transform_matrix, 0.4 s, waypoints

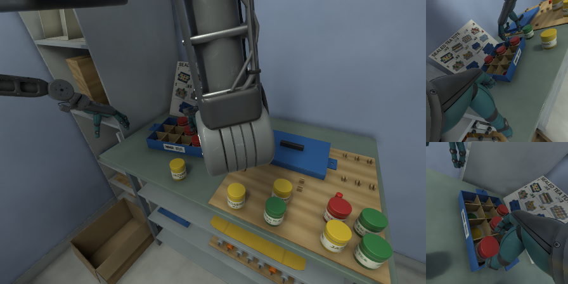R 378 -101 98, 1 0 -100, 75 66 0, 67, tips 15 6 124, 24 87 126, 7 88 125, -10 40 66. L 303 246 114, 0 0 -100, -71 71 0, 96, tips 15 12 123, 21 -106 124, 4 -106 125, -13 -107 122. Base. Camera -242 -350 532, 77 23 -59, 26 -97 -5
right matrix: -0.660 0.751 0.006 0.378 0.751 0.660 -0.001 -0.101 -0.005 0.004 -1.000 0.098; gripper: 0.067; thumb: 0.015 0.006 0.124; index: 0.024 0.087 0.126; middle: 0.007 0.088 0.125; ring: -0.010 0.040 0.066
left matrix: -0.706 -0.708 0.000 0.303 -0.708 0.706 0.002 0.246 -0.001 0.002 -1.000 0.114; gripper: 0.096; thumb: 0.015 0.012 0.123; index: 0.021 -0.106 0.124; middle: 0.004 -0.106 0.125; ring: -0.013 -0.107 0.122
base: 0.000 0.000 0.000

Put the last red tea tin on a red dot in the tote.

right matrix: -0.644 0.765 -0.002 0.348 0.765 0.644 -0.003 -0.161 -0.001 -0.003 -1.000 0.117; gripper: 0.066; index: 0.023 0.087 0.126
left matrix: -0.706 -0.708 0.000 0.303 -0.708 0.706 0.003 0.246 -0.002 0.002 -1.000 0.114
